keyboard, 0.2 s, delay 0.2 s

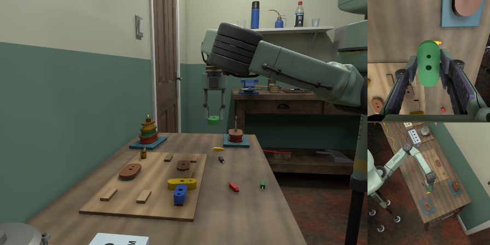R 107 163 936, 0 100 -1, 98 0 -18, 37. Base. Camera 1098, 0 20 98, 100 1 0

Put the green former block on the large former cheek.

> d29 r7 w34 q1 x9
